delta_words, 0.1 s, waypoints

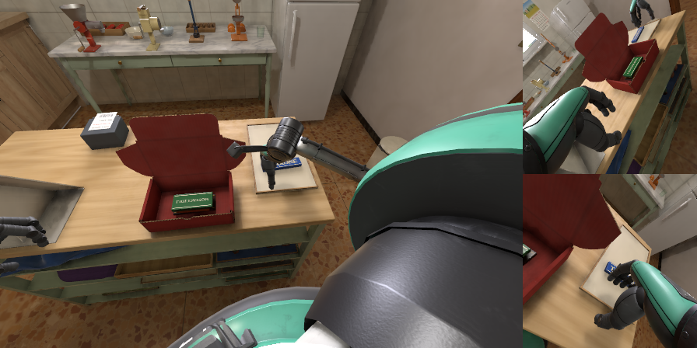R 33 458 380, 6 99 -11, -16 11 98, 66, tips 15 6 125, 21 87 126, 4 87 125, -12 88 122, -27 88 109. L -437 394 128, 6 99 12, -45 14 -88, 36, tips 15 -22 124, 24 -72 126, 6 -72 125, -10 -40 66, -21 -39 60. Base. Head -35 48. Camera 1391, 2 77 64, 100 -2 0

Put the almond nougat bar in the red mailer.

R right 20 down 2 away 29 tipaway 4 tipleft 2 close 1t500500500i500500500m500499500r500500500l500501500 L near 1 tipaway 0 open 1t500500500i500499500m500500500r500500500l500500500 B500500501
